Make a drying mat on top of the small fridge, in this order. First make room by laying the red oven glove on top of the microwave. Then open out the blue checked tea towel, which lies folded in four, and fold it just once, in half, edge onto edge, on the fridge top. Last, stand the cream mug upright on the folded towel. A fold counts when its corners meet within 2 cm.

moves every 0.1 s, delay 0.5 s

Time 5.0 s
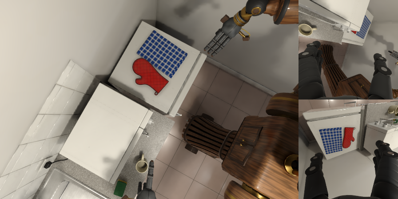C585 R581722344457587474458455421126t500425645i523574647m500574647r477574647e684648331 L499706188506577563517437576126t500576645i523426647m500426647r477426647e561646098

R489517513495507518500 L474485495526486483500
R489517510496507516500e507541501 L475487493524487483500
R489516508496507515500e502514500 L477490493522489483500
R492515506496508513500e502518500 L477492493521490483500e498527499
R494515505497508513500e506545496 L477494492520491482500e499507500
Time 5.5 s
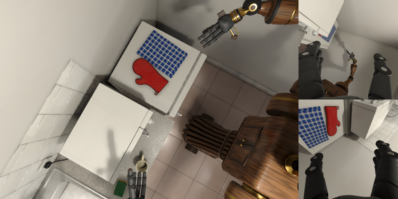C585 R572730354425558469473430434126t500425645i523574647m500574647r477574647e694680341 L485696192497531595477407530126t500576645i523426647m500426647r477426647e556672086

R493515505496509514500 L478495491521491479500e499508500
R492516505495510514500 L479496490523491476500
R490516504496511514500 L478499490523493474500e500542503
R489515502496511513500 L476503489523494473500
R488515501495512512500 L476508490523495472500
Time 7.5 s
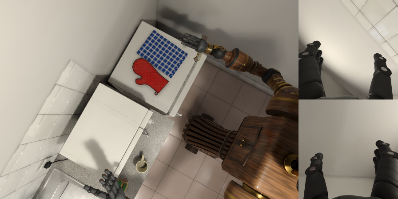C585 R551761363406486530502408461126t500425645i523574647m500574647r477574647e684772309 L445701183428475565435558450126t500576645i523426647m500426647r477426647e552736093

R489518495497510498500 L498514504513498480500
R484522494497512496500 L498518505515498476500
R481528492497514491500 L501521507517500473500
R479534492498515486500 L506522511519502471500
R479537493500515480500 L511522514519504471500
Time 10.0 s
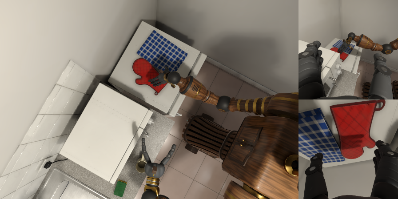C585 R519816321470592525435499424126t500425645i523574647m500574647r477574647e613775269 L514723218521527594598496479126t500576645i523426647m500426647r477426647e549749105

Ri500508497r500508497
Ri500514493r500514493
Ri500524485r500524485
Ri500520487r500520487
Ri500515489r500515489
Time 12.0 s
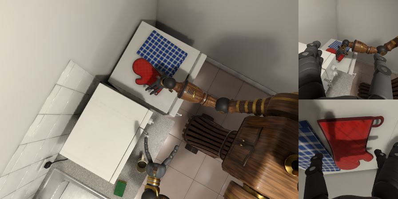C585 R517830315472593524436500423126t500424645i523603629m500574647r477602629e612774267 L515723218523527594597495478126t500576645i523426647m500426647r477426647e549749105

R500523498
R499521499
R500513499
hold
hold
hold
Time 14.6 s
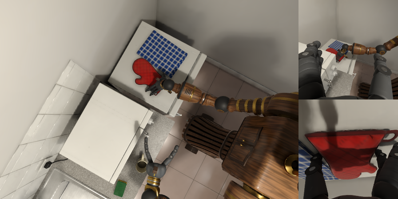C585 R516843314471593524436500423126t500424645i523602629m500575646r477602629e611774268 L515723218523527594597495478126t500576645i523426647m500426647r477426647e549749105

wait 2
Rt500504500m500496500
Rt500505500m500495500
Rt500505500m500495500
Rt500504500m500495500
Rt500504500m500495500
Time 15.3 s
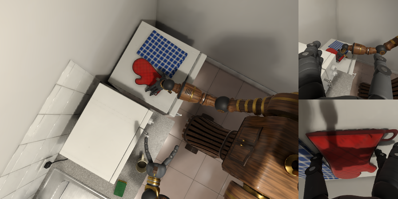C585 R516843314471593524436500423126t500424645i523602629m500574646r477602629e611774268 L515723218523527594597495478126t500576645i523426647m500426647r477426647e549749105

Rt500504500m500495500
Rt500501500m500499500
Rt500508503i500499501m500485503r500499501
Rt500518504i500496504m500469503r500496504
Rt500527504i500493506m500458501r500493506
Ri500492506r500492506
Rt500528502i500493505m500459499r500493505
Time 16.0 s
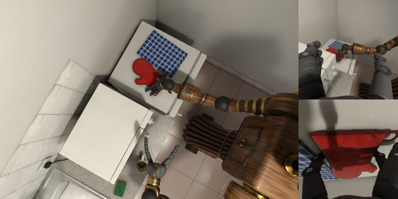C585 R516843314471593524436500423117t500431645i523602629m500566646r477602629e611774268 L515723218523527594597495478126t500576645i523426647m500426647r477426647e549749105

Ri500494505r500494505
Ri500493504r500493504
Rt500524502i500493504r500493504
R501499500i500493504r500493504
R501492501500499500500t500523501i500493504m500460496r500493504
R500482502500498500500t500526500i500493504r500493504
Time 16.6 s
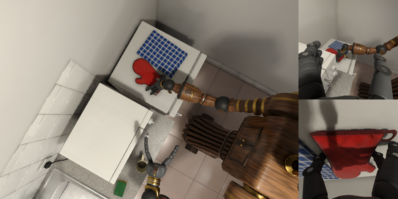C585 R516843314471593524436500423108t500435646i523594636m500560648r477594636e611774268 L515723218523527594597495478126t500576645i523426647m500426647r477426647e549749105

R499467504500497500500
R497455506500495500500
R490451507500494500500
R483453507500494499500
R481453507501493499500
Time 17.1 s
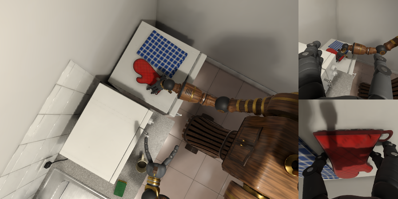C585 R516840315471593524437500423097t500439647i523584642m500554648r477584642e612774268 L515723218523527594597495478126t500576645i523426647m500426647r477426647e549749105

R483453506500493500500t500525499i500499500m500465495r500499500
R487452505500492500500
R490451505500490501500t500526498i500498500r500499500
R492449504499489502500
R494449503499489501500
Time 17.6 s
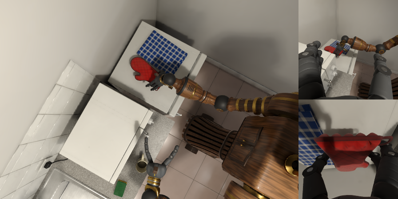C585 R512819318470593521444500417089t500444646i523580644m500550648r477580645e608771270 L515723218523527594597495478126t500576645i523426647m500426647r477426647e549749105

R495450502500490501500
R494451500500491501500
R493451496500493501500
R492450493500495501500
R490451490500496500500
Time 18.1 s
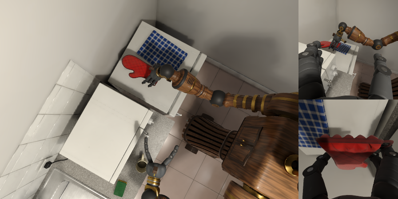C585 R505792320466593515459500409083t500447646i523578645m500547647r477578645e599763277 L515723218523527594597495478126t500576645i523426647m500426647r477426647e549749105

R488453487501496499500t500525497m500466494r500499500
R486455484501495499500
R484457480501494499500
R482460476501492499500
R481464471501490499500
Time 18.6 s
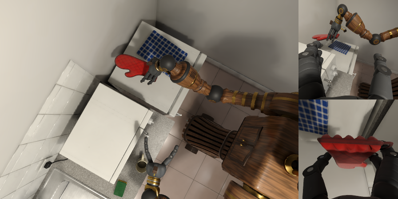C585 R501765319463592509474499404079t500449646i523578644m500545647r477578645e591752282 L515723218523527594597495478126t500576645i523426647m500426647r477426647e549749105

R480472468501486500500
R480480466501482500500
R482488467500481501500
R484495470499481502500t500527496m500469493
R486501472498480502500t500528495i500499501
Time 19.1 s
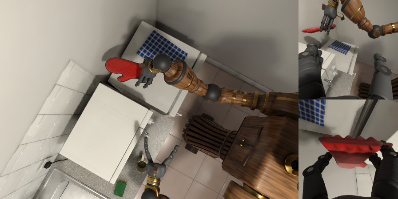C585 R493740309464593506485501401075t500450646i523578644m500543647r477577645e580733280 L515723218523527594597495478126t500576645i523426647m500426647r477426647e549749105

R487504474497480502500
R488506475496481504500
R490508474496482504500
R491509474495482505500
R492510475495482506500
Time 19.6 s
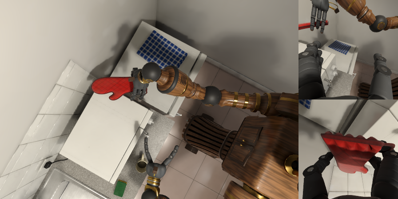C585 R482731291464593496517502402065t500453646i523578644m500536646r477577645e575720275 L515723218523527594597495478126t500576645i523426647m500426647r477426647e549749105

R493511476494482507500
R493511476493482507500
R493511477493483508500
R494510478493485509500
R496508481494487508500
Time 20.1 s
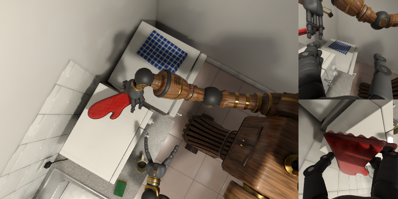C585 R475735276464590476552498415059t500456645i523579644m500533645r477577645e574715274 L515723218523527594597495478126t500576645i523426647m500426647r477426647e549749105

R497507485495490506500m500478496
R498513492497495504500
R500521498
R501524500
R501522501
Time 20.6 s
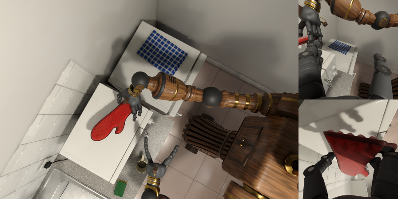C585 R471742262464581454577498437058t500456645i523579644m500532645r477577645e574716273 L515723218523527594597495478126t500576645i523426647m500426647r477426647e549749105

R501513501
R501503500
hold
hold
hold
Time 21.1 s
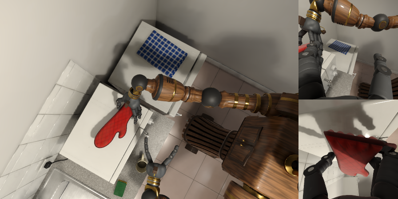C585 R470751258464577447583501444057t500457645i523579644m500532645r477577645e574719273 L515723218523527594597495478126t500576645i523426647m500426647r477426647e549749105

hold
hold
hold
R501499500500500499500
R502501501502500498500
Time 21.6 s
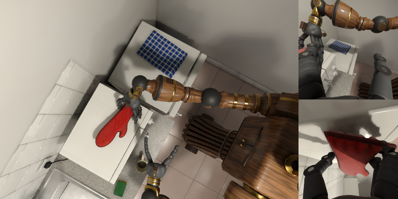C585 R470754258464577447583501444056t500457645i523579644m500531645r477577645e575721273 L515723218523527594597495478126t500576645i523426647m500426647r477426647e549749105

R503503502504500497500
R503503502504500497500
R502502503504500498500
R502503502504500498500
R502504502504500497500
R502502502503500498500
R501500501502500499500
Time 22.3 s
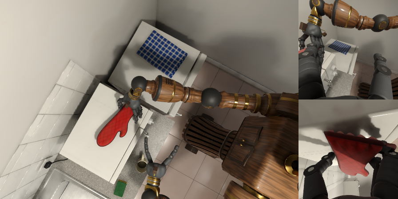C585 R471756259467581451583500444056t500457645i523579644m500531645r477577645e574718273 L515723218523527594597495478126t500576645i523426647m500426647r477426647e549749105

hold
hold
R501499500t500522496m500481497
Rt500511499i500499500m500491499
Rt500499500i500499500m500499500
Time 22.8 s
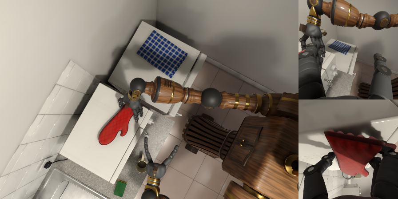C585 R471758260470585456583500444056t500457645i523579644m500531645r477577645e573715272 L515723218523527594597495478126t500576645i523426647m500426647r477426647e549749105

Rt500498500i500501500m500501500
Rt500497500i500500501m500502500
Rt500498500i500500501m500502500
Rt500493500i500505497m500512500r500508496
Rt500483499i500509495m500524500r500513493
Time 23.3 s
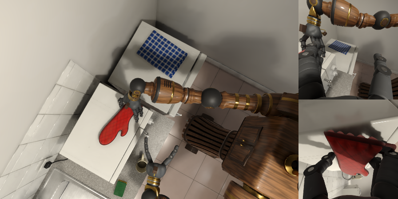C585 R471758260471585456583500444057t500457645i523579644m500532645r477577645e573715272 L515723218523527594597495478126t500576645i523426647m500426647r477426647e549749105

Rt500474498i500519487m500535498r500518490
Rt500475499i500518488m500542495r500514491
Rt500485500m500527496r500510493
Rt500495501m500507500r500508494
Rt500499500i500502498m500494503
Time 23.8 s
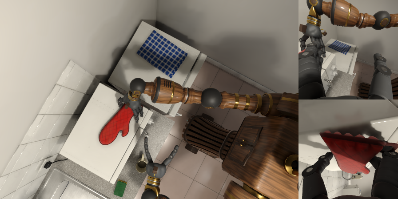C585 R471758260471585456583500444079t500448645i523584642m500544646r477583642e573715272 L515723218523527594597495478126t500576645i523426647m500426647r477426647e549749105

Rt500499500m500493504r500505496
hold
Rm500498501
hold
Rm500499500
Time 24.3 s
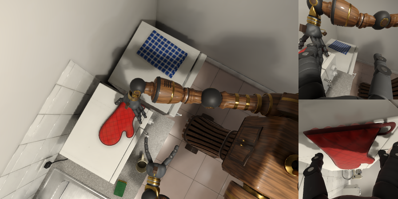C585 R471757260470585456583500444126t500426645i523602630m500580644r477599632e573715272 L515723218523527594597495478126t500576645i523426647m500426647r477426647e549749105

hold
Rt500501500m500499500
R501490501t500510500m500491500
R502474502t500512500m500488500
R503464508499505499500t500512500m500489500
R505464517497511496500t500509499m500490499
R507476527494520493500t500507500m500489500
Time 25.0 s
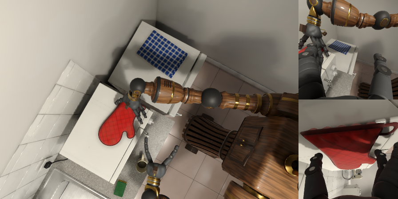C585 R472758260470585456583500444126t500424645i523602629m500574647r477603629e573715272 L515723218523527594597495478126t500576645i523426647m500426647r477426647e549749105

R508491535491528490500t500506500m500489500
R510503538490533488500t500506500m500488500
R512506538490534488500t500507500m500489500
R514509535489534488500t500508500m500489500
R515511531488534489500t500508500m500488500
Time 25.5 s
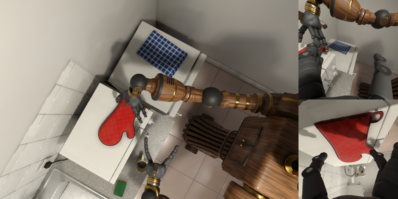C585 R473744264469585457578496437105t500437645i523602629m500560647r477603629e573713274 L515723217523527594597495478126t500576645i523426647m500426647r477426647e549749105

R517515528488533489500t500509500m500488500
R517518527488533489500t500509500m500488500
R516520525488534489500t500509500m500495500
R517522523488534489500t500509500m500495500
R517524520489534490500t500509500m500497500
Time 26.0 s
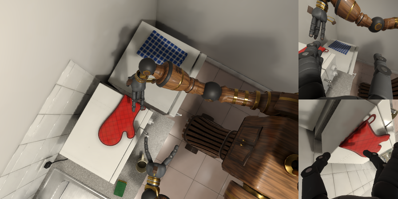C585 R478744284462584462525470408080t500446645i523602629m500544647r477603629e577725281 L515723218523527594597495478126t500576645i523426647m500426647r477426647e549749105

R517526518489534490500t500511500
R518528516488534490500t500508500
R518529516489534490500t500509498i500498502m500485496r500497502
R518530515490535491500t500504500i500501500m500499500r500500501
R519531515490535491500t500508498i500499501m500491498r500499501
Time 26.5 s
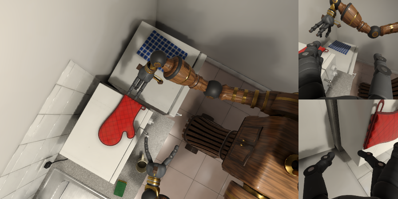C585 R489756300456585470453450427055t500458645i523602629m500531647r477603629e587743286 L515723218523527594597495478126t500576645i523426647m500426647r477426647e549749105

R521532514491535491500t500502500i500501499m500507501r500502499
R521531514492535492500m500505501
R521530514492536492500i500503497
R522530514492536492500
R523530515493536493500
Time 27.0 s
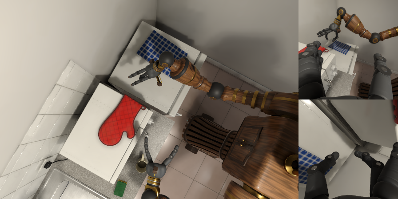C585 R499773309455588482413453485036t500469645i523603629m500522646r477601630e596757285 L515723218523527594597495478126t500576645i523426647m500426647r477426647e549749105

R524530515494536493500
R525529515494536494500
R525530515494537495500
R526530514493537495500
R526530513493536495500
